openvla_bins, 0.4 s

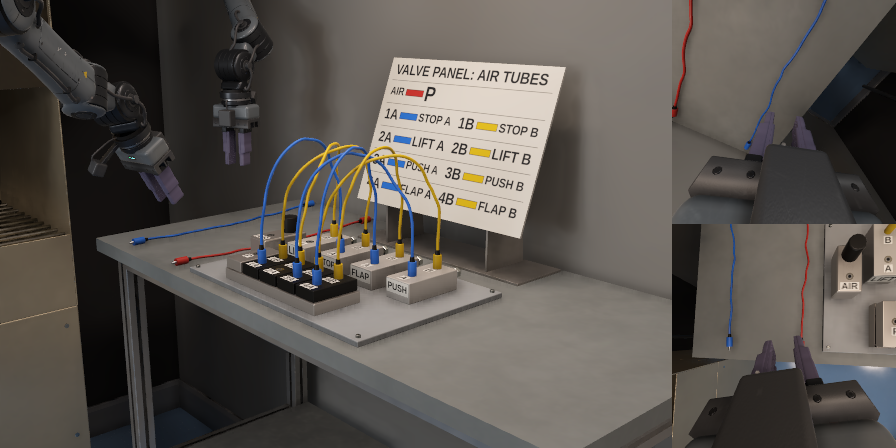R -316 -57 1569, 33 72 61, 78 15 -61, 28. L -221 -146 1876, 1 97 25, -88 -11 46, 28. Base. Camera 472, -1 -97 -25

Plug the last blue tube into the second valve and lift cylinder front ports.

103 132 173 96 131 158 77 165 146 158 162 173 115 76 128 128 128
